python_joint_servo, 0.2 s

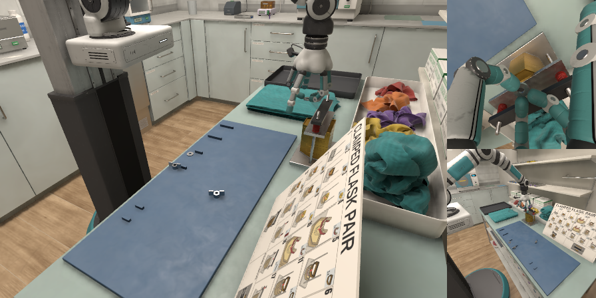R joints -3 51 77 0 53 10, 704 31 177, 0 0 -100, 99 -13 0, 16, tips 0 -17 133, 99 -32 141, 10 12 133, -9 13 133, -89 -29 145. Torso joints 730. Base. Camera 739 -759 496, -31 78 -54, 94 35 -4
arm.servo_j([-0.046, 0.888, 1.336, 0.002, 0.918, 0.176])
arm.gripper.move(0.016)
arm.move_thumb(0.000, -0.017, 0.133)
arm.move_index(0.099, -0.032, 0.141)
arm.move_middle(0.010, 0.012, 0.133)
arm.move_ring(-0.009, 0.013, 0.133)
arm.move_little(-0.089, -0.029, 0.145)
torso.move(0.730)
base.move(0.000, 0.000, 0.000)

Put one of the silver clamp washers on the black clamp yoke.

arm.servo_j([-0.086, 0.982, 1.113, 0.001, 1.045, 0.224])
arm.gripper.move(0.002)
arm.move_thumb(0.000, -0.009, 0.127)
arm.move_index(0.100, -0.032, 0.140)
arm.move_middle(0.005, 0.007, 0.128)
arm.move_ring(-0.005, 0.006, 0.128)
